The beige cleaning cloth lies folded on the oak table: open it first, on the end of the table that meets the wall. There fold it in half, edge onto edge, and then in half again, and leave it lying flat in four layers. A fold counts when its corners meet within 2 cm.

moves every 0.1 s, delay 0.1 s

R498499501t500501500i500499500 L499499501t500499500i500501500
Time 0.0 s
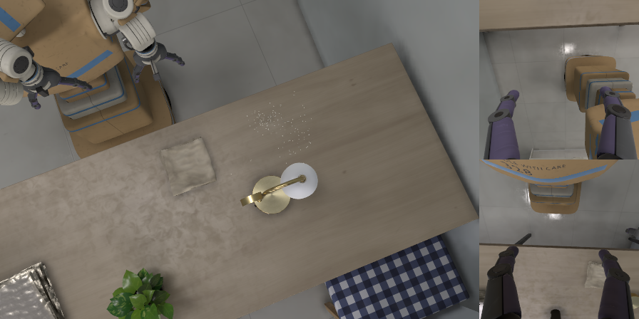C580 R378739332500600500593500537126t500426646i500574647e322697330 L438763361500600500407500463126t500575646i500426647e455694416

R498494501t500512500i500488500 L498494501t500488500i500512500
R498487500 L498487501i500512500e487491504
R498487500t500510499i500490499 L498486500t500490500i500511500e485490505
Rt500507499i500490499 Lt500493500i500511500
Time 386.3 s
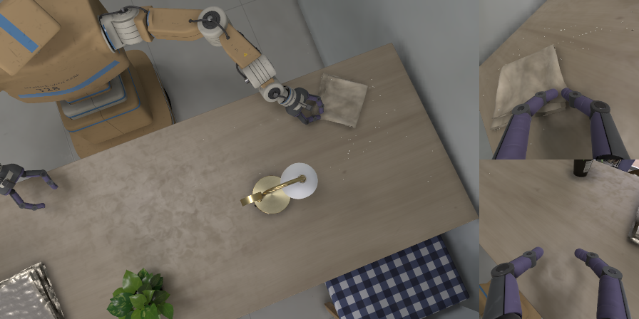C580 R352778267562570464449500414050t500467646i500533646e257740288 L567795338576564486458531415004t500511646i500491646e482749392

Li500499500
hold
hold
hold
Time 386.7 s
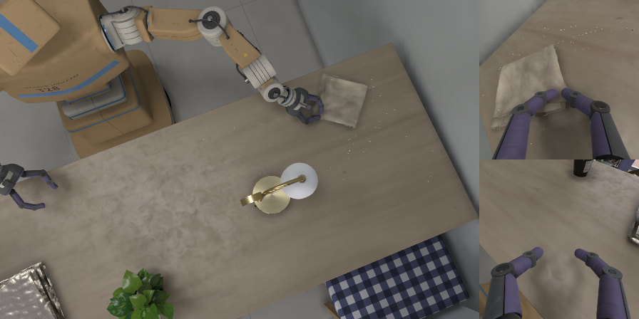C580 R352778267562570464449500414050t500467646i500533646e257740288 L567795338576564486458531415005t500511645i500490646e482749392

hold
hold
hold
hold
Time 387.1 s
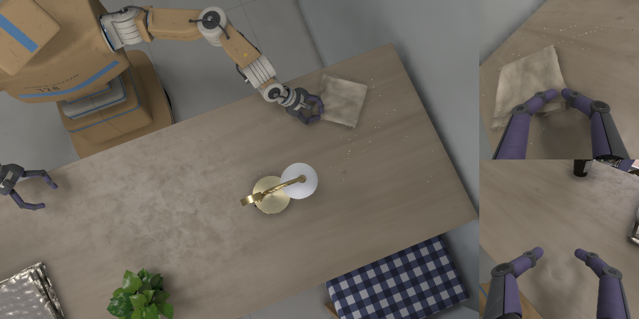C580 R352778267562570464449500414050t500467646i500533646e257740288 L567795338576564486458531415005t500511645i500490646e482749392

hold
hold
hold
hold
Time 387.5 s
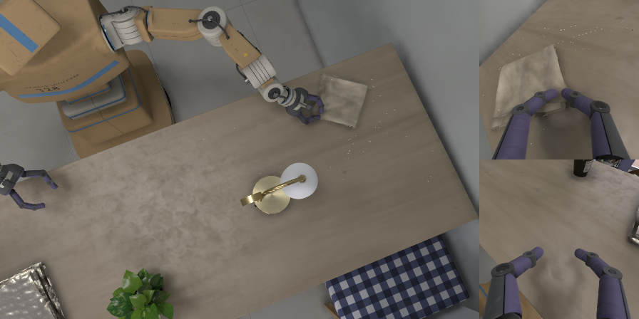C580 R352778267562570464449500414050t500467646i500533646e257740288 L567795338576564486458531415005t500511645i500490646e482749392

hold
hold
hold
hold
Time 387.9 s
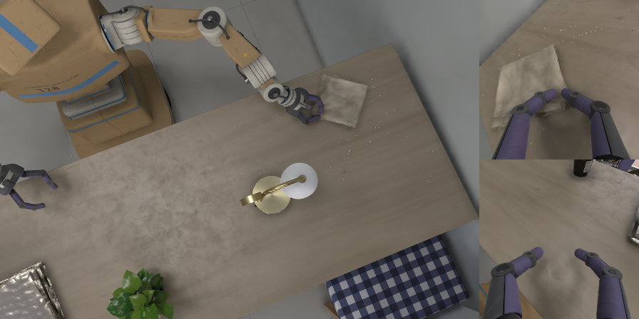C580 R352778267562570464449500414050t500467646i500533646e257740288 L567795338576564486458531415005t500511645i500490646e482749392

hold
hold
hold
hold
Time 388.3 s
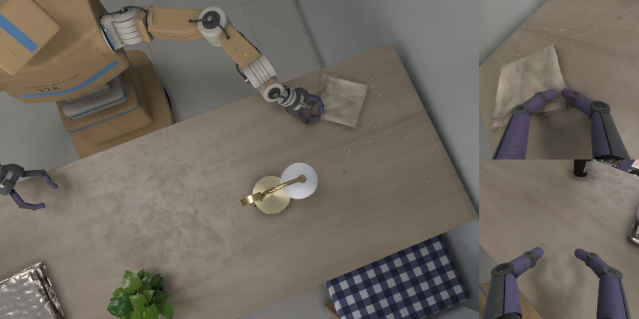C580 R352778267562570464449500414050t500467646i500533646e257740288 L567795338576564486458531415005t500511645i500490646e482749392

hold
hold
Lt500504500i500494501
hold
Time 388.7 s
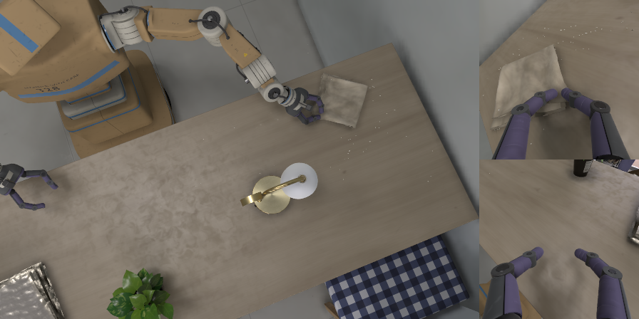C580 R352778267562570464449500414050t500467646i500533646e257740288 L567795338576564486458531415007t500512645i500489646e482749392

Lt500505501
hold
hold
Lt500501500
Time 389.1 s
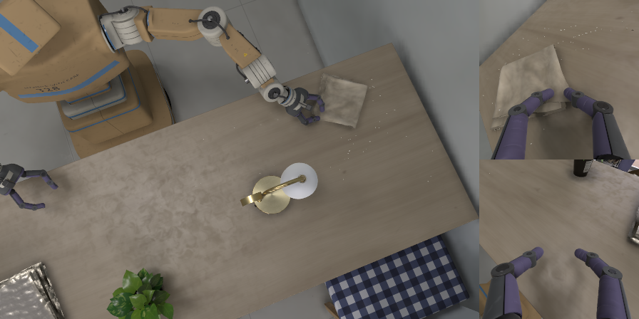C580 R352778267562570464449500414050t500467646i500533646e257740288 L567795338576564486458531415015t500516646i500484647e482749392

hold
hold
hold
L499498501500501499500
L499497502501501499500
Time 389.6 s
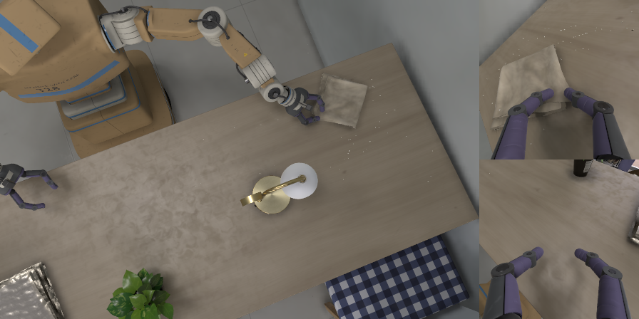C580 R352778267562570464449500414050t500467646i500533646e257740288 L567795338576563485457531415015t500516646i500484647e482750392

L499497503502500499500
hold
L499498502
L500497503499500500500
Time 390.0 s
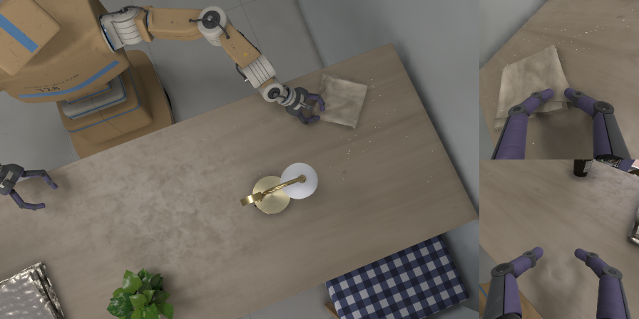C580 R352778267562570464449500414050t500467646i500533646e257740288 L567795338576563486458533416016t500516646i500484647e482749392

L500497504498500501500
L499497503497500501500
L499497503
L499497503498500501500
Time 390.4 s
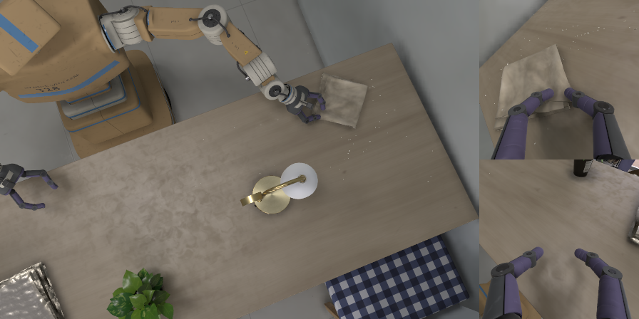C580 R352778267562570464449500414050t500467646i500533646e257740288 L568795339576564485457530415016t500517646i500484647e482750394

L499498503498500501500
L499498503498500501500
hold
hold
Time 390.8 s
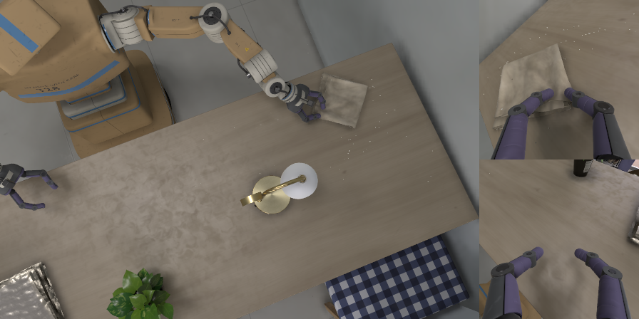C580 R352778267562570464449500414050t500467646i500533646e257740288 L568794340575564483457527414016t500517646i500484647e482750395

hold
L499498501
hold
hold
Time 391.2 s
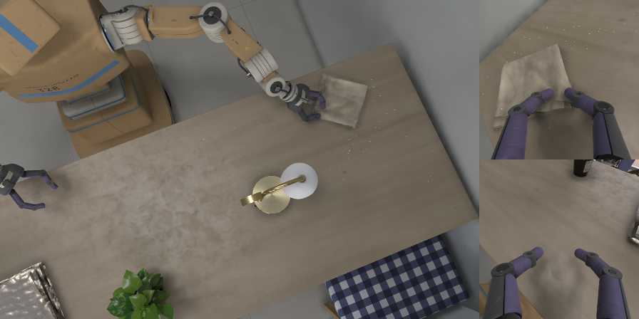C580 R352778267562570464449500414050t500467646i500533646e257740288 L568794340575564483457527414016t500517646i500484647e482750395

hold
hold
hold
L498494501499499500500
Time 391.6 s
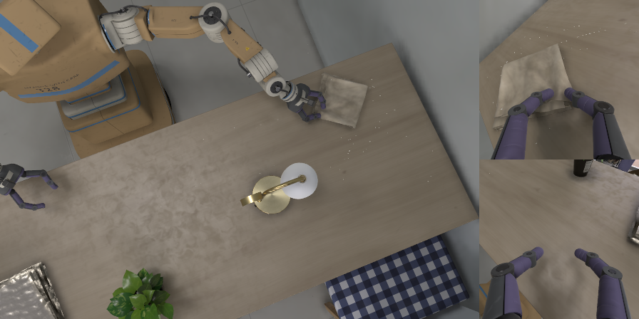C580 R352778267562570464449500414050t500467646i500533646e257740288 L568794340575564483457527414016t500517646i500484647e482750395

L499489501
L499487503499498500500
L501489506499497501500
L507491516497496502500
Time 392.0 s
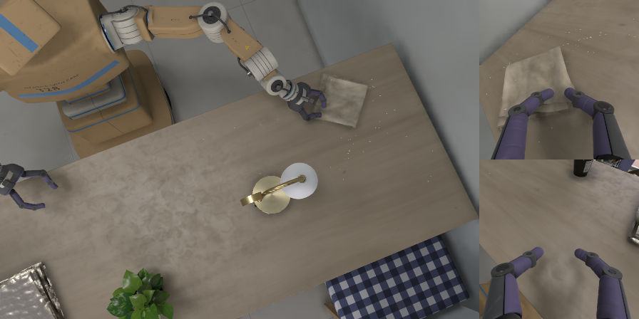C580 R352778267562570464449500414050t500467646i500533646e257740288 L568791341575564484459526413016t500517646i500484647e482748394

L512493525496494502500
L515495532495493503500
L515496532495492503500
L515498532496492502500
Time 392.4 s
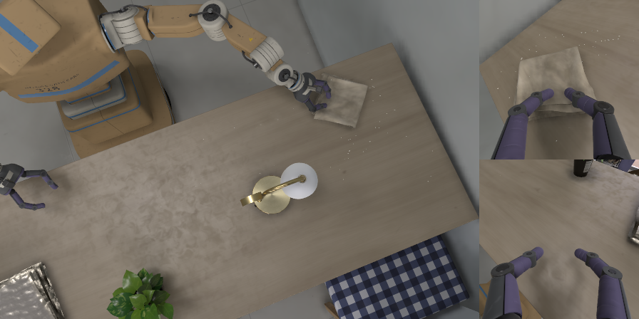C580 R352778267562570464449500414050t500467646i500533646e257740288 L574790351573567486465519408016t500517646i500484647e482748396

L515499532498492501500
L515501533498491501500
L513501530498492502500
L507500520499495501500
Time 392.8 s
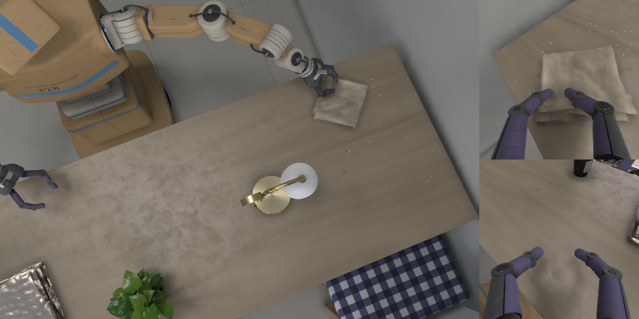C580 R352778267562570464449500414050t500467646i500533646e257740288 L581790364573568492476514404016t500517646i500484647e482749393

L501498507
hold
hold
hold
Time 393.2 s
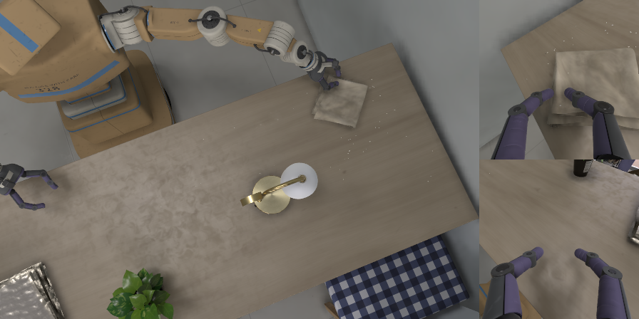C580 R352778267562570464449500414050t500467646i500533646e257740288 L582791367572569494478514403016t500517646i500484647e481749391

hold
hold
L497499501
hold
L497498501
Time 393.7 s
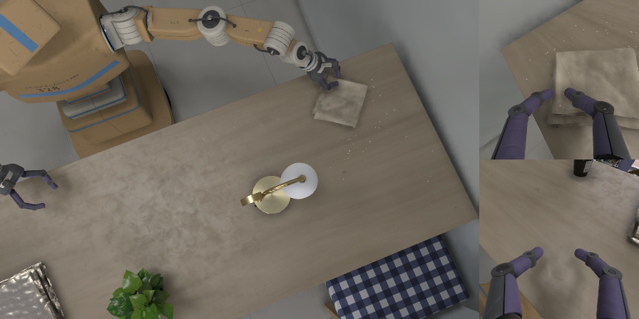C580 R352778267562570464449500414050t500467646i500533646e257740288 L582791367572569494478514403016t500517646i500484647e481749392

hold
hold
L495501501500492498500
L493504502499485496500
L493504502499485496500
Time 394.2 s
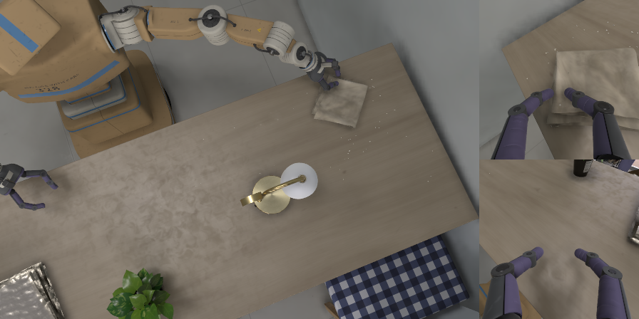C580 R352778267562570464449500414050t500467646i500533646e257740288 L582791368574567499486514402016t500517646i500484647e482750394

L495503503500489497500
L497502503500494499500
L498502505
L499501505
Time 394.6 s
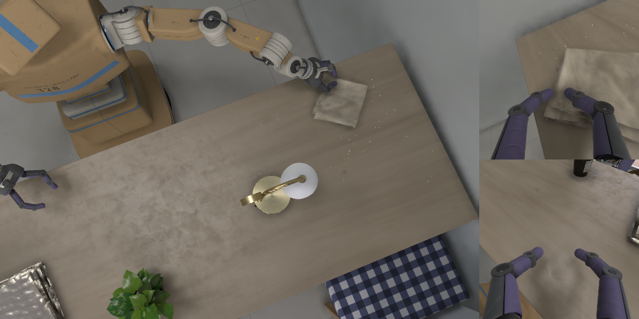C580 R352778267562570464449500414050t500467646i500533646e257740288 L581793369575565508500513401016t500517646i500484647e482751392

L499499505
L499498505
L499498505
L500498505
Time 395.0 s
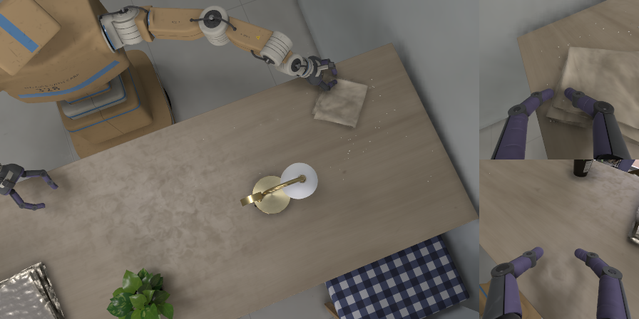C580 R352778267562570464449500414050t500467646i500533646e257740288 L581794371575565508499513401016t500517646i500484647e482751394

L500498505
L499498504
L499498504
L500498505
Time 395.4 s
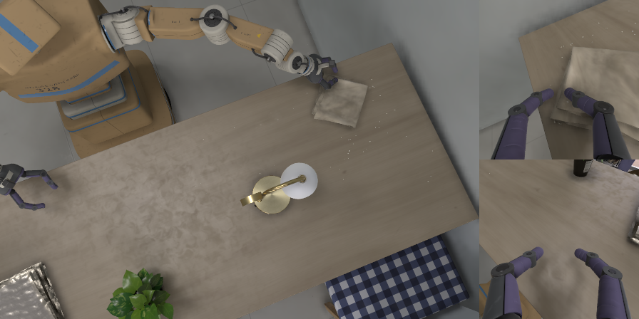C580 R352778267562570464449500414050t500467646i500533646e257740288 L582794372575565508499514401016t500517646i500484647e482751394

L500498505
L499498505
L499498505
hold
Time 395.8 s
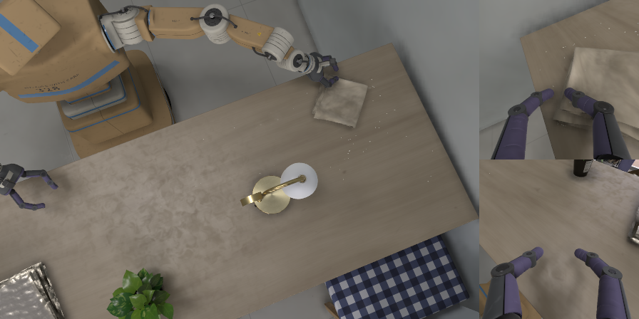C580 R352778267562570464449500414050t500467646i500533646e257740288 L582794374575565508499513401016t500517646i500484647e482751395

hold
hold
hold
hold
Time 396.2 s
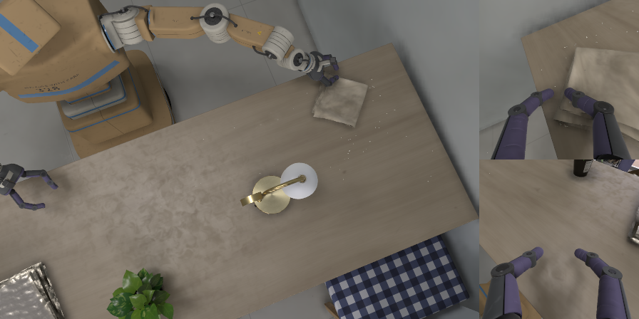C580 R352778267562570464449500414050t500467646i500533646e257740288 L582794374575565508499514401016t500517646i500484647e482751395

hold
hold
hold
hold
